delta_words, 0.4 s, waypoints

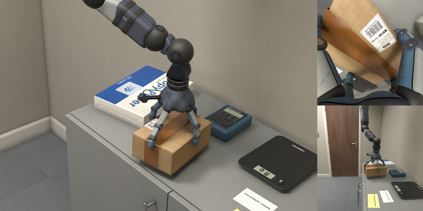R 81 767 1111, 0 100 0, 60 0 80, 150, tips 0 -109 130, 75 -1 147, 0 104 135, -74 -1 148. Base. Camera 858, 2 52 85, 100 -5 0

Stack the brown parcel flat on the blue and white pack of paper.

R right 5 up 9 near 2 tipaway 0t500526513i445501495m501456515r554501494 B500500500
